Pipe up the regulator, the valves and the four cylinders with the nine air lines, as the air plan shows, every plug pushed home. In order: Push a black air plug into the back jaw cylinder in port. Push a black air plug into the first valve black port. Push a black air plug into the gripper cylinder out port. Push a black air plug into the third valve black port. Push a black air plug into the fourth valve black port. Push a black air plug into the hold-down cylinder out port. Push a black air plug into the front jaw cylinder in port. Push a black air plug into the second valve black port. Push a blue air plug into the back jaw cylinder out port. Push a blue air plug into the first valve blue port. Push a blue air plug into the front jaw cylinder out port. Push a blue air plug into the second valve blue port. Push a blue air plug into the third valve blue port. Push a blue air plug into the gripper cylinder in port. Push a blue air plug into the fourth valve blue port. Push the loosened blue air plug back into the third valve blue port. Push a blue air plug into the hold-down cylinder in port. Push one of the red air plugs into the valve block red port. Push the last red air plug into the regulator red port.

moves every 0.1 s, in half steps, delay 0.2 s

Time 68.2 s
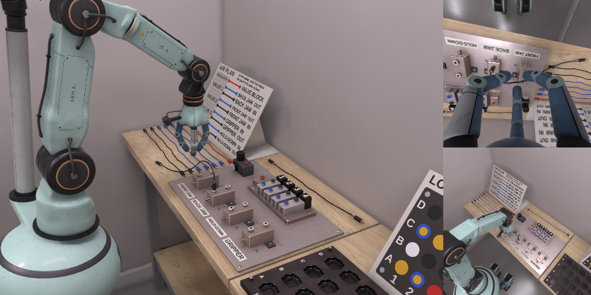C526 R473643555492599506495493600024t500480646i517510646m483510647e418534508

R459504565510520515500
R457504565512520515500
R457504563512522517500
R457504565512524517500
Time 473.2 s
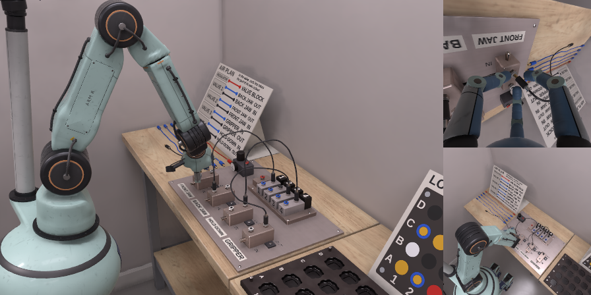C526 R479667562501582558503442582026t500480646i518511647m482510647e437541513

R501496506474500501500
R501496506474500501500
R501496506474500501500
R501496506474500501500
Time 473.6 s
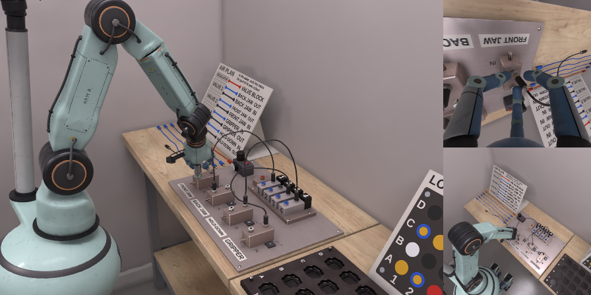C526 R479667563500590543503457590025t500480646i518511647m482510647e433540514

R501496506476500501500
R499496506476500501500
R499498506474500501500
R501498506474500499500
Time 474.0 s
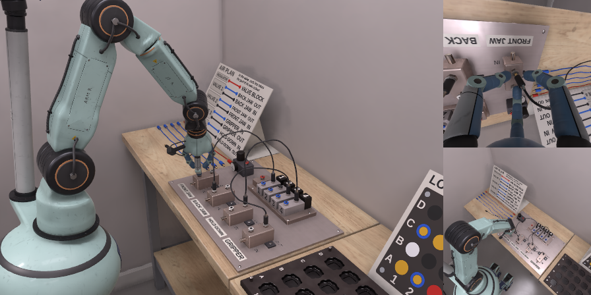C526 R479666564500597526502474597025t500480646i518511647m482510647e431540517

R501498506474500499500
R501496506476502501500
R500498504480502500500
R500500502486500500500
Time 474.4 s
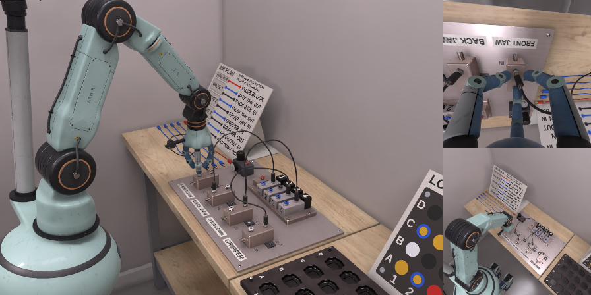C526 R480665564500600507503493600025t500480646i518511647m482510647e432541521

R500500502492500501500
hold
hold
hold
